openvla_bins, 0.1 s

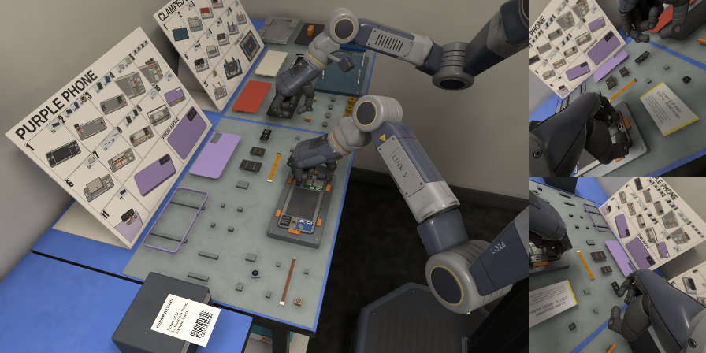R 70 -153 956, 3 71 70, -96 21 -17, 9, tips 17 30 107, 18 65 108, 7 43 74, -10 40 66, -21 39 60. L 103 4 862, 2 71 70, 95 19 -23, 11, tips 17 -27 107, 18 -63 107, 6 -43 74, -10 -41 64, -22 -39 59. Base. Camera 636, -3 -71 -71

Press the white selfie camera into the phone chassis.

128 128 128 128 128 128 25 128 128 128 128 128 128 128 128 128 128 128 128 128 128 128 128 128 128 128 128 128 20 128 128 128 128 128 128 128 128 128 128 129 129 128 128 128 128 128 128
